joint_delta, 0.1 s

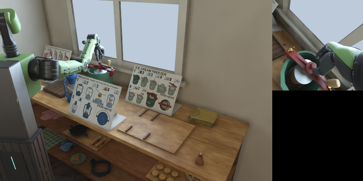R joints 68 7 52 -83 5, 760 -239 311, 0 0 -100, 98 -18 0, 35, tips 15 21 124, 23 70 126, 6 71 125, -10 40 66. Torso joints 705. Base. Camera -967 -758 918, 88 11 -46, 12 -99 -2

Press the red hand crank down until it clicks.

R494500500506501492t500504500i500494500m500495500r500500500 B500500500
